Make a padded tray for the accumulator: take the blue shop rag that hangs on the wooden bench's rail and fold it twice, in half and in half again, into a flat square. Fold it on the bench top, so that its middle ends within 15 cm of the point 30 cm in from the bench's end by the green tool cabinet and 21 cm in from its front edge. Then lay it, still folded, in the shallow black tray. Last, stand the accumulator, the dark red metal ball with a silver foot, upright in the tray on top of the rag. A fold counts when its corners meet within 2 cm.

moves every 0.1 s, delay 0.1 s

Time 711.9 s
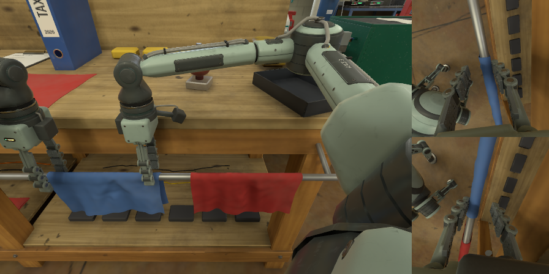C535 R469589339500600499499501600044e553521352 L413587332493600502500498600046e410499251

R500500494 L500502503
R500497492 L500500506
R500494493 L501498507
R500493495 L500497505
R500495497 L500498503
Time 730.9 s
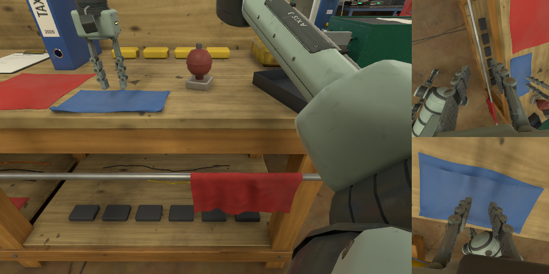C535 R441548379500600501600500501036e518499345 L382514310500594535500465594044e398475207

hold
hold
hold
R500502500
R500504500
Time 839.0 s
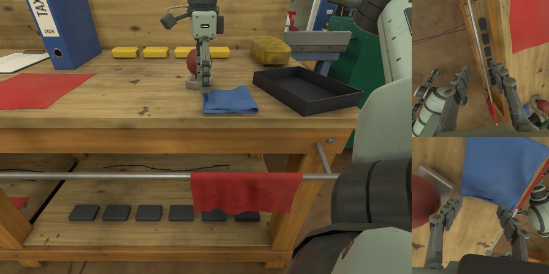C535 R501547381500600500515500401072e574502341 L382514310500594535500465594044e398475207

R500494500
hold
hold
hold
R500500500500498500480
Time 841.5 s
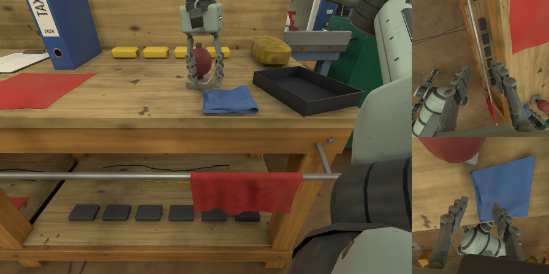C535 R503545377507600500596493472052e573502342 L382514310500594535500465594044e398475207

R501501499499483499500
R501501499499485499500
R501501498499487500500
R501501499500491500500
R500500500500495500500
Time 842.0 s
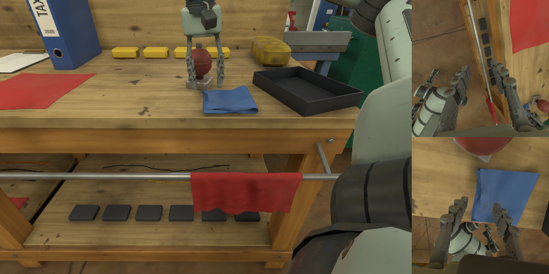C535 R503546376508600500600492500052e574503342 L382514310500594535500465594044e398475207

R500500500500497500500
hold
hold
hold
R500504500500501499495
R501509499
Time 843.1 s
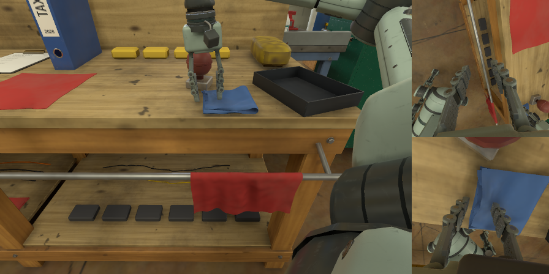C535 R504554376509600501600491503047e575506342 L382514310500594535500465594044e398475207

R500504500500500499494
R502503500
R503503500499500498488
R504503500499500497500
R505503500500500497492
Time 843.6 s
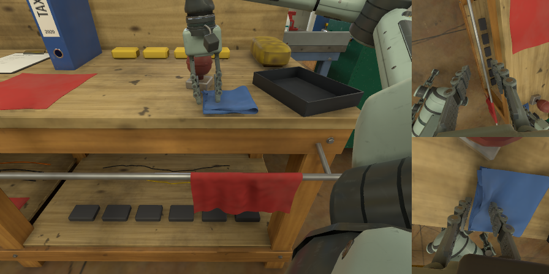C535 R504556376510599500599490504035e576507342 L382514310500594535500465594044e398475207

R505503500500500496500
R505503500500500496492e497495500
R505503500500500495500
R505502500500500494492
R504502501500500494500
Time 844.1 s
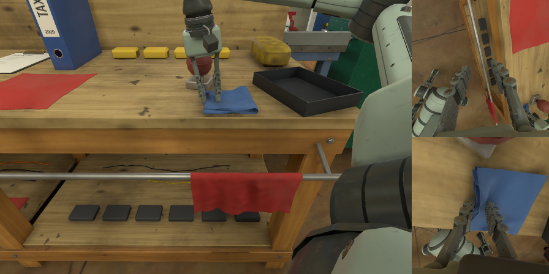C535 R506556376516599501599484503021e574505342 L382514310500594535500465594044e398475207

R504502501500500496493
R505502500
R504501500500500499494
R504501500500500499495
R503501500
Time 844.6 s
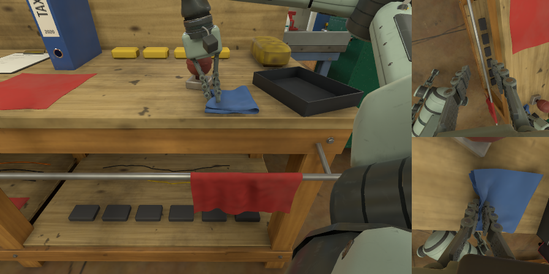C535 R508556376521598501598479504006e573504343 L382514310500594535500465594044e397475207

R502502501
R501502501
R501500501
R501498500500500500490
R501494501500500501500
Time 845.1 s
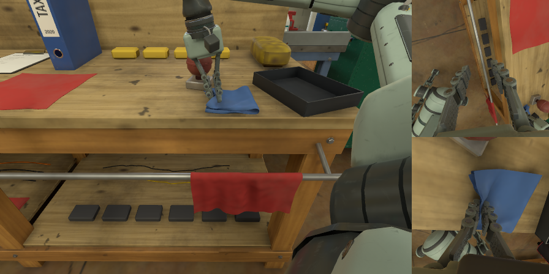C535 R509556376521598501598479503005e574505343 L382514310500594535500465594044e398475207

R502489500
R504484500500500501500
R505480500500500501500
R505480500500500502500
R505482500
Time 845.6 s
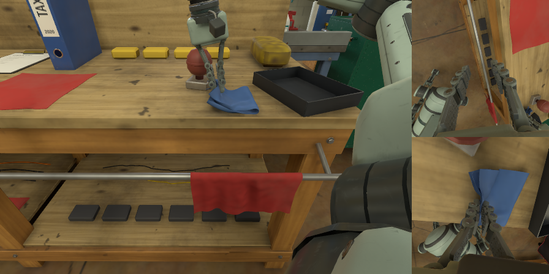C535 R511548376519598501598481504004e575504342 L382514310500594535500465594044e397475207

R504487500500500501500
R503492500
hold
hold
hold
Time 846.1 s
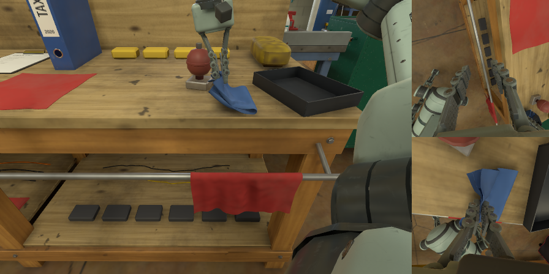C535 R512543376518598501598482504004e576503341 L382514310500594535500465594044e397475207

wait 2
R500499500
R503496501500498500500
R507491502500495499500e503496497
R514483503500492498500e505493495
R520475504501488497500e508485490
R524471506501484496500e509478486
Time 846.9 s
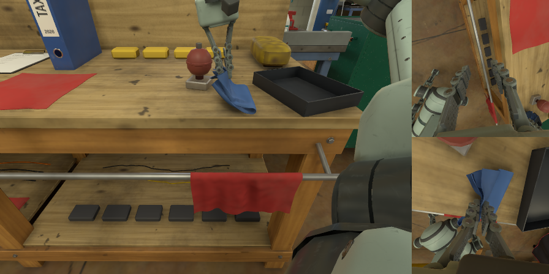C535 R514540377518598502598482509004e578502340 L382514310500594535500465594044e397475207

R524471507501483495500e508476484
R521476510502482495500e506481487
R517482512503481495500e505490492
R512488513503482496500e505498496
R510492514503482496500
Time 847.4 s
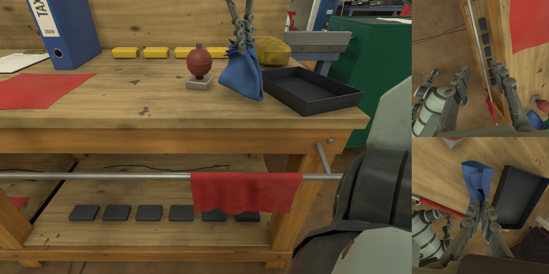C535 R527525382523596512587474541004e582493333 L382514310500594535500465594044e397475207

R510493515503482496500
R510493515503482496500
R509493514503481496500e506512502
R509493514503481496500e505515504
R510493514503482497500e507515502
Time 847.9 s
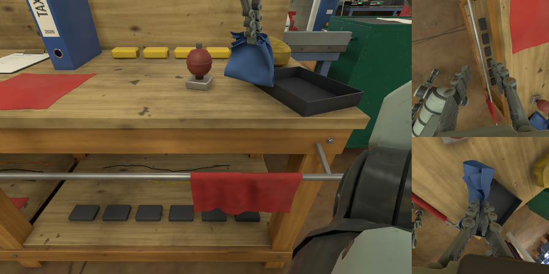C535 R533521390523594525566466566004e585496333 L382514310500594535500465594044e397475207

R511493514503482497500e507516502
R514495512504482497500e510520501
R517497509504482497500e513523499
R521498507504482498500e516528497
R523500506504482499500e516531496
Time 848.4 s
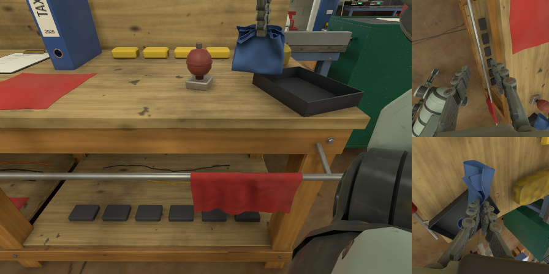C535 R540518397517591538538458582004e590506333 L382514310500594535500465594044e397475207

R524501505504482499500e515533495
R525501504505482499500
R525500504505482498500
R526501505504482498500
R525503505503482499500e510523491 Le499500500
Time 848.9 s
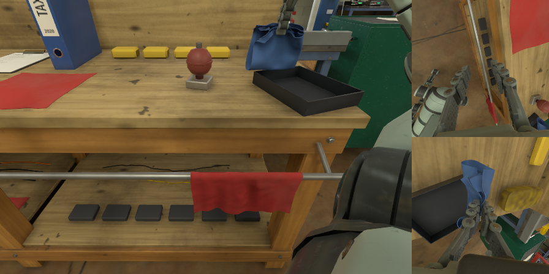C535 R553517400503587550508450586004e598524330 L382514310500594535500465594044e398475207

R524506506502482499500e511519490
R522512506501482498500e511515489
R521517506500483499500
R518522502498487499500
R514525496498491499500
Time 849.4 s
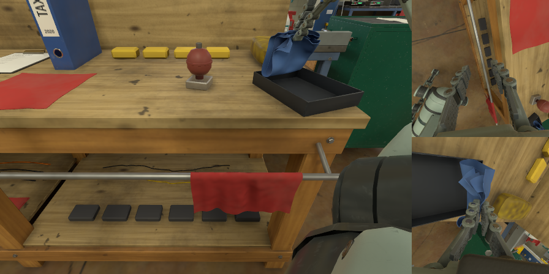C535 R565521402488585551480448583004e604535325 L382514310500594535500465594044e397475207

R510525488499495499500
R509524482499497500500
R509523479e514518476
R508523478500500500500e517512471
R507522479501500500500e518511467
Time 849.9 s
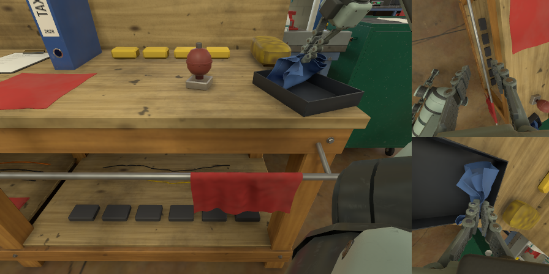C535 R573536396483586547470450581004e610546315 L382514310500594535500465594044e397475207

R508520480501499501500e516510467
R508519480501499501500e512512470
R507519480501500501500e507517474
R506518483501500501500e505517476
R505516486501500501500e503514479
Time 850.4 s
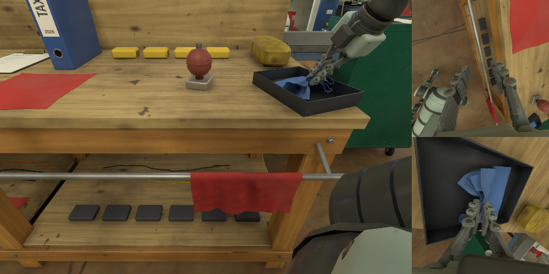C535 R577548384482585550470447579004e617553298 L382514310500594535500465594044e397475207

R504511489
R502506493
R501503497500499500500
hold
hold
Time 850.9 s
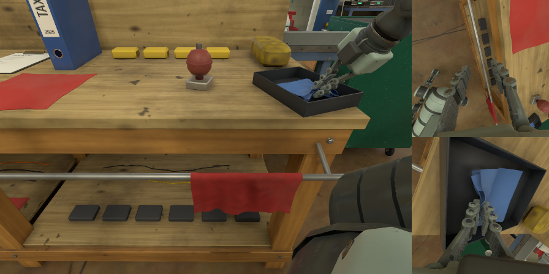C535 R579553379481584551471446579004e619558291 L382515310500594535500465594044e397475207

R500500500500500500516
hold
hold
hold
hold
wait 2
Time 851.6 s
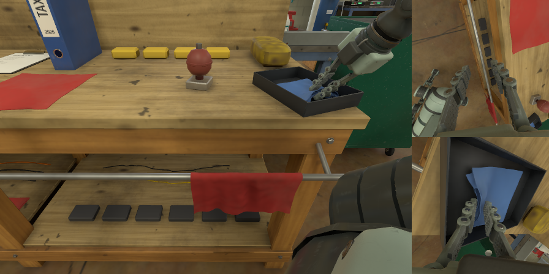C535 R579553379481584551470446579015e619558291 L382514310500594535500465594044e397475207

R501498499
R502495497e503494497
R502490493e506488494
R503485491e507485493
R503479491e507480495
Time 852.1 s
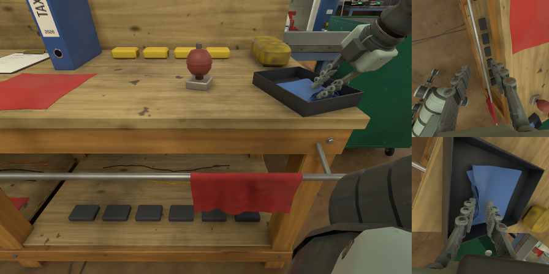C535 R580551378481584551470446579020e620555289 L382514310500594535500465594044e397475207

R503473493499500499540e508471498
R501466499497500499540e505463510
R498462504496500499540e501461518
R497463507496500499540e498463520
R497466508496500498540e496465520
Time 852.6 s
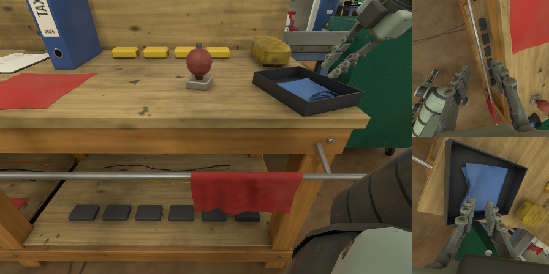C535 R581536376482586548470448580020e623539292 L382514310500594535500465594044e397475207

R497476507497500499540e496476515
R498486505499500499540e497486508 Le500498499
R501494502500501499540
R500498500500500500540
R500500500501500500540
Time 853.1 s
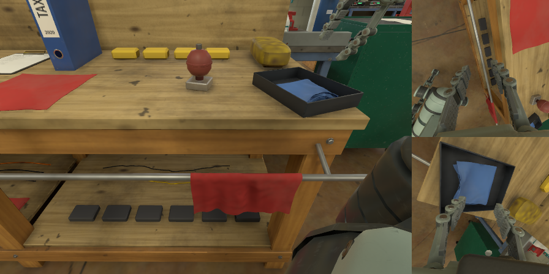C535 R579523379484589543468454583060e621528299 L382515310500594535500465594044e397475207

R501500500501500500540
R500500500500500500530
hold
hold
hold
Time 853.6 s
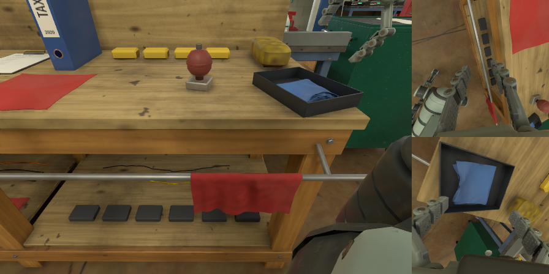C535 R579523379484588544469453583115e621528299 L382515310500594535500465594044e397475207

R500501500500502501460
R500501500499504502460e502495494
R500502500498508504460e504490489
R500504500498511505500e504487487
R500505500498514506500e504487486
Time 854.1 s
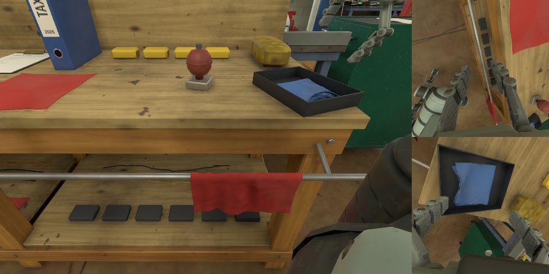C535 R579523379484589544473454585115e622525297 L382515310500594535500465594044e397475207

R500505500497516507460
R499505499497516508460
R499506500497516508462
R500505500497516508500
R500505500497516508500
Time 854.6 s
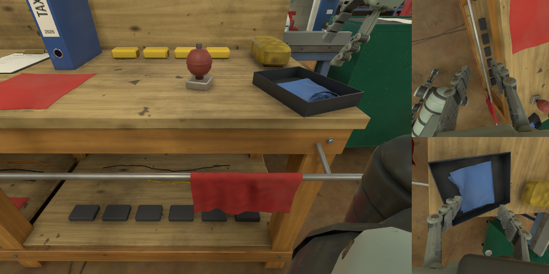C535 R579526379485589543505457590075e623522292 L382514310500594535500465594044e397475207

R499506500497516508500
R499506500496517507500
R499506499496517507500
R499505499497516508500
R500505500497516508500
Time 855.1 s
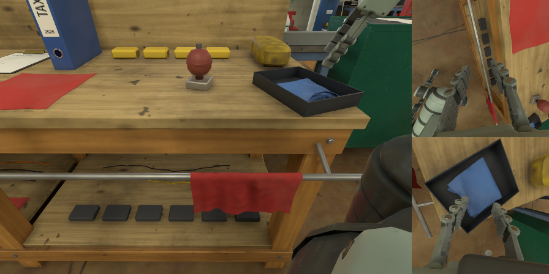C535 R578529379486590542539466585050e623521291 L382514310500594535500465594044e397475207

R500505500497516507500
R499506500497516507500
R499506500497516508500
R500506500496516508500
R500505500496516507500
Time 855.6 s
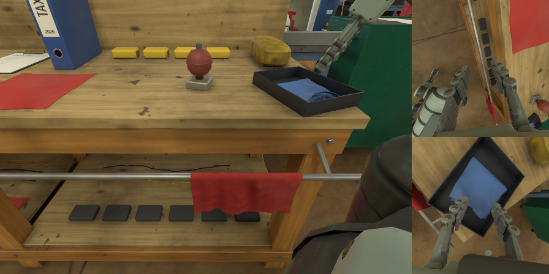C535 R578532379486590542568478570050e624520289 L382514310500594535500465594044e397475207

R499505500497517507500
R499505500497516508500e501503498
R500505500497515507500e501503498
R500505500497513506500e500501500
R499503499498509504500
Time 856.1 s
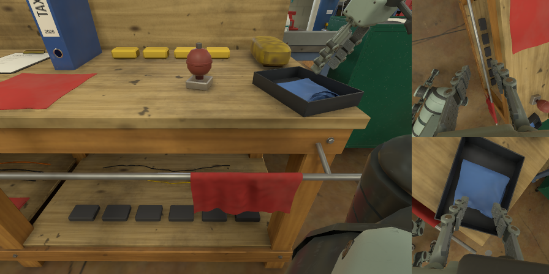C535 R578535379485590540590495544050e624520289 L382514310500594535500465594044e397475207

R500501500499505502500
R500501500
hold
hold
hold
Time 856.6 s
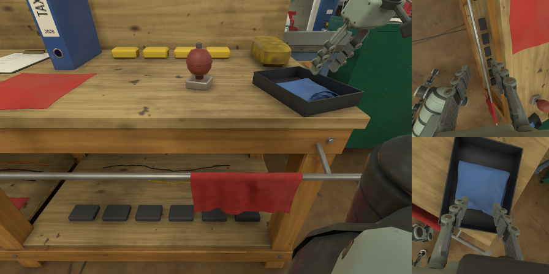C535 R578536378486591539594500535050e624520289 L382514310500594535500465594044e397475207

R499504500500498500511
R497509500501496499500
R494517499501492498500
R493523498501490497500
R494526496501490497500
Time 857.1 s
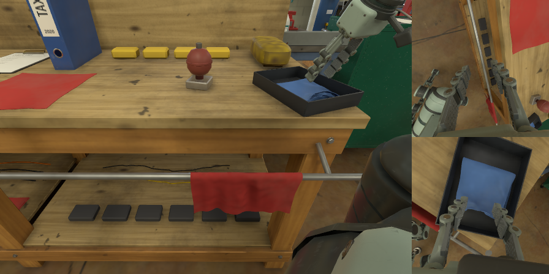C535 R576542378484591539590497543057e624521287 L382514310500594535500465594044e397475207

R496524494501491498500
R499520492500494499500
R501515492
R501511494
R501508497
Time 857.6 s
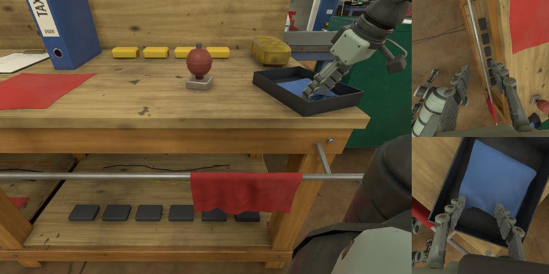C535 R575553375483591538585494553061e626523281 L382514310500594535500465594044e397475207

R501506499
R501504499
hold
R500504500500500499503
R500504500500501499500
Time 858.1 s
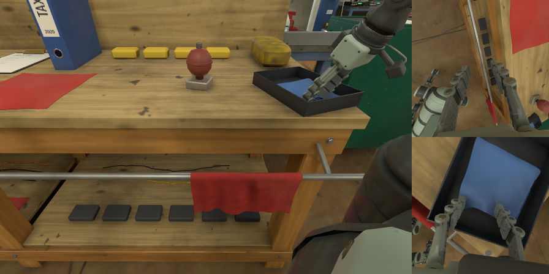C535 R575555374482591538585495553061e626524280 L382514310500594535500465594044e398475207

R499504500499503500506
R498505501499503500500
R498503501500503500500
R498503501
R498504501500502500500
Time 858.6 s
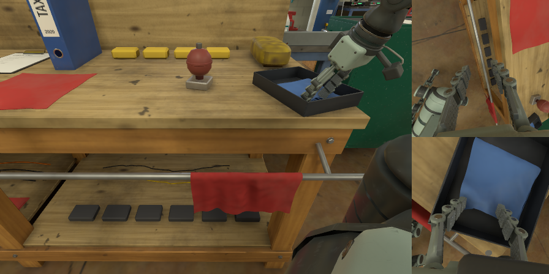C535 R574555374483590539587495549067e626523280 L382514310500594535500465594044e397475207

hold
R499503500499501500500
R499502500
R499500500
R500494500499501501503e499502505
